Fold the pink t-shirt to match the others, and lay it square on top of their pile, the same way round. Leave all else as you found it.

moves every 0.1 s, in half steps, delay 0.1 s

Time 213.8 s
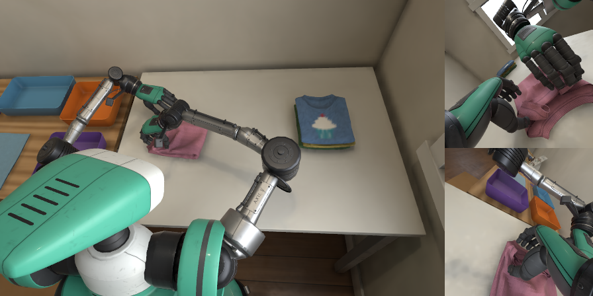C557 R423704389493600502406493532053t515513625i521581625m504580625r488580622l472582610e522656339 L429703421536592487413539531052t515487624i521419625m504420625r488420622l472418609e354680365

Rr500501500 L498496499502498504500
R499500497502498501500e499488497
Re499486497 L497498501501498503500
L497498501501496503500
R500502500499500502500
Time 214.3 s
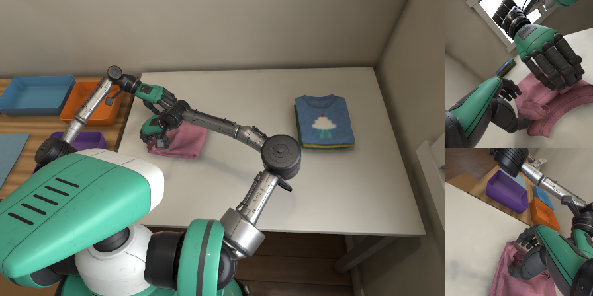C557 R423704388493600503405492531053t515513625i521581625m504580625r488581622l473583610e522653339 L428703421534593489411536529052t515487624i521419625m504420625r488420622l472418609e352679365

L500498500501498503500
R500498500
R498498499500498500500
L498498499
hold
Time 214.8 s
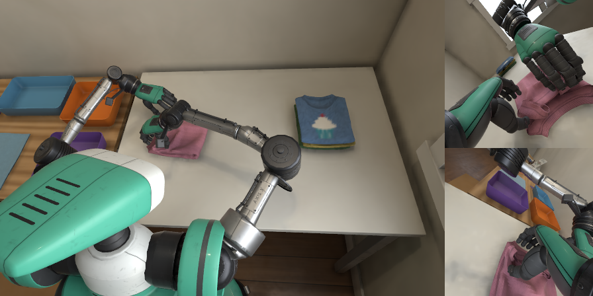C557 R423703389492600502405492530053t515513625i521581625m504580625r488581622l473583610e522654339 L428703421533594489411534529052t515487624i521419625m504420625r488420622l472418609e352679365

hold
hold
R501492498502500501500t500506500i500494500m500495500r500494500l500496500 L501490498502500504500t500494500i500506500m500506500r500506500l500506500
R501484498t500511500i500489500m500489500r500489500l500491500 L501480498503498507500t500488500i500511500m500511500r500511500l500512500
R501478498t500512499i500488500m500488500r500488500l500490500 L501470498503498509500t500488500i500512500m500512500r500512500l500513500
R500476500t500511499i500489500m500488500r500488500l500490500 L501470498503498509500t500490500i500511500m500512500r500512500l500512500
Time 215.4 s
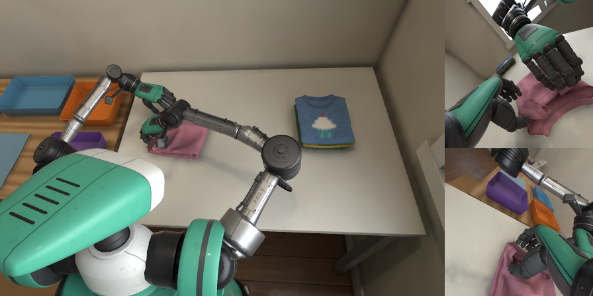C557 R423702389491600503405491530037t515520625i521572625m504573625r488572622l473576610e522653338 L428701421530595491409531528036t515479624i521428625m504428625r488428622l472427609e352677365

R500478500499500502500t500510500i500490500m500493500r500495500l500489500 L504478498503498509500t500491500i500510500m500505500r500505500l500505500
R500480500501500503500t500507500i500495500m500495500r500495500l500495500 L504488498504496512500t500493500i500504500m500505500r500505500l500504500
R501486498t500502500i500497500m500496500r500497500l500495499 L504496498503496514500t500497500i500503500m500503500
R503490499501500503500m500499500 L507498497503496514500t500501500i500501500m500501500
R508494498501500503500t501506498i500495499m500498499 L510498495503496514500t500496499i500504499m500501499
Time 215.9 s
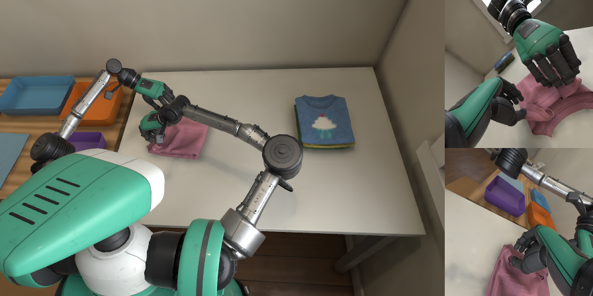C557 R423697389490599503405490530016t515531624i521562625m504562625r488563622l472565609e523652338 L428697421521598494406522527016t515468624i521438625m504438625r488437622l472436609e353674366

R514498497502500504500t500499500i500499500m500499500e512496489 L512498493505496515500t500499500i500501500m500501500
R522500493501498506500t500504499i500498499m500498500e519492482 L515498491505496515500t500498500m500501500
R529502493501498506500t500508498i500496499m500497499e524494478 L517498489505496515500t501494498i499503499m500502499
R535504494501500506500t500499501i500502501m500501500e531506475 L519500489505494515500t500500501i500499500m500501500
R536504492502500504500t500498501i500502501m500501500e528506475 L520500492505494515500i500499501
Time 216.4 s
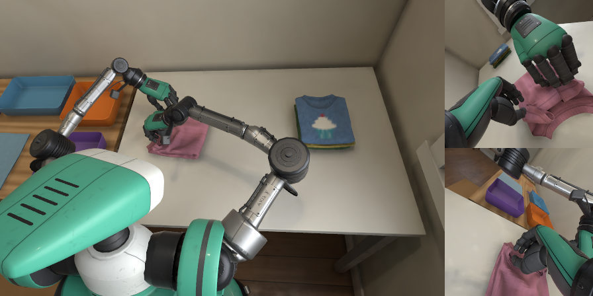C557 R428697388486599504406485529005t515538622i521557624m504559624r488562622l472563609e528652333 L432697419507600498403508524008t516464623i521441624m504440625r488438622l472436609e355670367

R534502491502498504500t500495502i500503501m500502501e526502474 L520500492505496515500t499503501i500498501m500499501
R530502491501498506500e523500477 L521500490503496517500
R523504494i500501500 L521500490503496517500
R518506498501500503500 L520500492505496515500
R513508499501500503500 L516502494505496515500
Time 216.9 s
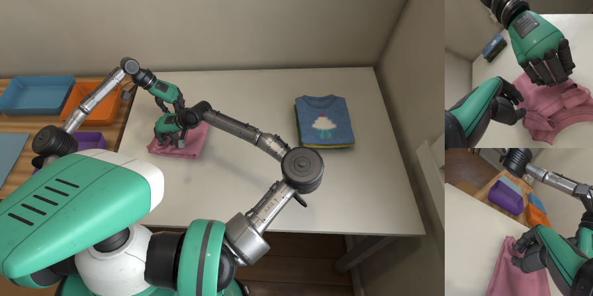C557 R435698386482598506406481528013t515532625i521560625m504561625r488562622l472563609e534653328 L436697417493600501402493520013t515467624i521439625m504439625r488438622l472436609e360666367

R508512498e507502493 L515502495503496514500
R507516497e503496495 L514506497502496511500
R506520499e502498497 L514510497503498509500
R504522501e501500498 L511520498503498507500
R503520499501500503500 L508528498501500506500
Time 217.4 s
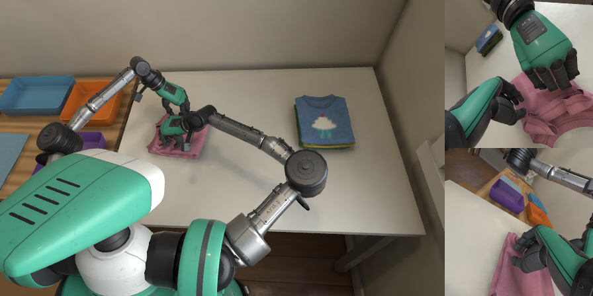C557 R437702386481598506406480528013t515532625i521561625m504561625r488562622l472563609e535653327 L440699416483598503403483517013t515467624i521439625m504439625r488438622l472436609e364664368

R503520499 L507534500501500506500
R503518499 L506530499
L503518499501500503500
L500506500
R498498499
